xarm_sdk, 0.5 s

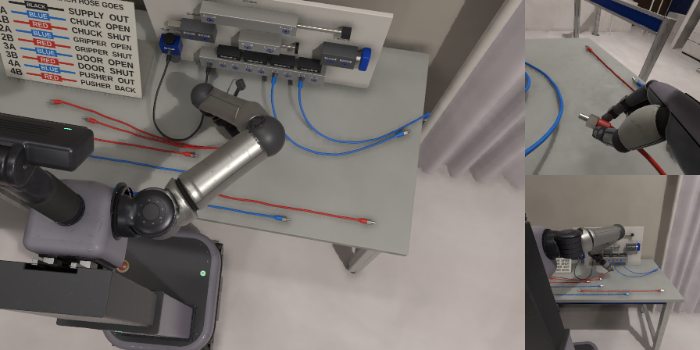R 377 -343 857, 22 -54 -82, -90 -43 4, 3, tips 14 27 105, 14 48 105, 5 38 53, -9 36 47. Base. Camera -178 -425 2281, 30 4 -95, 9 -100 -2
arm.set_servo_cartesian([377.4, -343.1, 856.7, 177.3, -35.3, -63.2])
arm.set_gripper_position(31)
arm.move_thumb(13.9, 27.4, 104.5)
arm.move_index(13.6, 48.3, 105.4)
arm.move_middle(5.3, 37.5, 52.8)
arm.move_ring(-8.7, 36.0, 47.1)
base.move(0.0, 0.0, 0.0)

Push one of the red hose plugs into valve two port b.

arm.set_servo_cartesian([412.4, -337.2, 876.6, 178.2, -35.5, -42.1])
arm.set_gripper_position(0)
arm.move_thumb(14.9, 38.4, 101.5)
arm.move_index(15.1, 38.4, 101.9)
arm.move_middle(5.3, 37.5, 52.7)
arm.move_ring(-8.7, 35.7, 47.8)
base.move(0.1, 0.0, 0.0)
